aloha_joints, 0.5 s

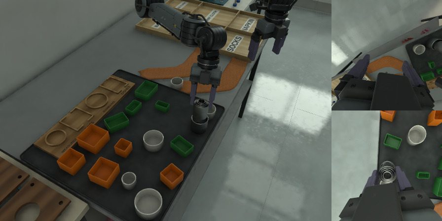R joints -6 15 -6 108 -8 -87 54, 443 -302 139, 25 -19 -95, -61 -80 0, 50. L joints 13 -6 -43 101 11 -115 33, 390 -38 231, 0 0 -100, 0 -100 0, 94. Torso joints 595. Base. Camera 992 -665 744, -65 28 -71, 39 92 0
[0.229, -0.104, -0.748, 1.765, 0.189, -2.009, 0.579, 1.00, -0.107, 0.254, -0.105, 1.884, -0.133, -1.520, 0.947, 0.53, 0.595, 0.000, 0.000, 0.000]

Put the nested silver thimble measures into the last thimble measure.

[0.229, -0.104, -0.748, 1.764, 0.189, -2.009, 0.578, 1.00, -0.105, 0.291, -0.152, 1.858, -0.112, -1.483, 0.980, 0.47, 0.595, 0.000, 0.000, 0.000]
